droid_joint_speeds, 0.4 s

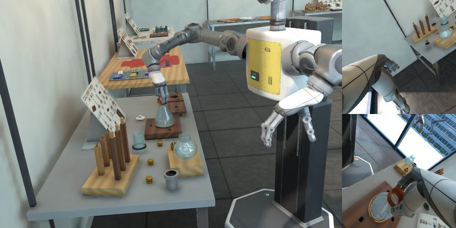R joints 14 95 -19 122 123 -60 -59, 443 -399 176, 0 0 -100, 12 99 0, 50, tips 13 15 134, 26 82 135, 7 82 136, -11 47 60. L joints -12 75 40 125 92 -84 3, 442 519 316, 0 0 -100, -92 39 0, 104, tips 9 10 133, 25 -112 135, 6 -113 135, -11 -113 131. Torso joints 656. Base. Camera 1052 1176 727, -36 -87 -35, -91 41 -7

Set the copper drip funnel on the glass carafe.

[-0.04, -0.03, -0.03, 0.02, -0.08, 0.06, 0.00, 0.65, 0.000, 0.000, 0.000, 0.000, 0.000, 0.000, 0.000, 0.000, 0.000, 0.000, 0.000, 0.000, 0.00, 0.00, 0.00, 0.00, 0.00, 0.00, 0.00, 0.00, 0.000, 0.000, 0.000, 0.000, 0.000, 0.000, 0.000, 0.000, 0.000, 0.000, 0.000, 0.000, 0.000, 0.000, 0.000, 0.000]
